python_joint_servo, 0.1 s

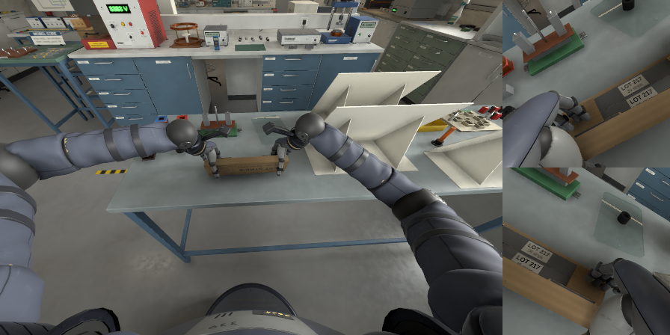R joints 57 32 -54 102 50 -87 55, 554 -93 53, -21 18 -96, 98 7 -20, 83, tips 15 -2 124, 21 96 125, 4 96 125, -12 97 121, -28 96 107. L joints 87 44 -96 109 -117 66 -100, 538 124 52, -18 -21 -96, -98 -7 19, 65, tips 15 -7 125, 21 -83 126, 4 -90 125, -12 -83 122, -28 -84 109. Torso joints 668. Base. Head 0 49. Camera 128 0 517, 66 0 -75, 0 -100 0
right.servo_j([0.990, 0.560, -0.951, 1.786, 0.876, -1.513, 0.967])
right.gripper.move(0.083)
right.move_thumb(0.015, -0.002, 0.124)
right.move_index(0.021, 0.096, 0.125)
right.move_middle(0.004, 0.096, 0.125)
right.move_ring(-0.012, 0.097, 0.121)
right.move_little(-0.028, 0.096, 0.107)
left.servo_j([1.521, 0.775, -1.672, 1.899, -2.045, 1.154, -1.744])
left.gripper.move(0.065)
left.move_thumb(0.015, -0.007, 0.125)
left.move_index(0.021, -0.083, 0.126)
left.move_middle(0.004, -0.090, 0.125)
left.move_ring(-0.012, -0.083, 0.122)
left.move_little(-0.028, -0.084, 0.109)
torso.move(0.668)
base.move(0.000, 0.000, 0.000)
head.move(0.000, 0.850)

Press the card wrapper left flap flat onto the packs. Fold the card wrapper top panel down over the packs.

right.servo_j([1.004, 0.544, -0.949, 1.750, 0.900, -1.526, 0.953])
right.gripper.move(0.061)
right.move_thumb(0.015, 0.011, 0.124)
right.move_index(0.021, 0.083, 0.125)
right.move_middle(0.004, 0.084, 0.125)
right.move_ring(-0.012, 0.085, 0.121)
right.move_little(-0.028, 0.085, 0.110)
left.servo_j([1.525, 0.761, -1.667, 1.862, -2.001, 1.159, -1.778])
left.gripper.move(0.044)
left.move_thumb(0.016, -0.026, 0.123)
left.move_index(0.021, -0.073, 0.125)
left.move_middle(0.004, -0.084, 0.125)
left.move_ring(-0.012, -0.081, 0.122)
left.move_little(-0.028, -0.083, 0.109)
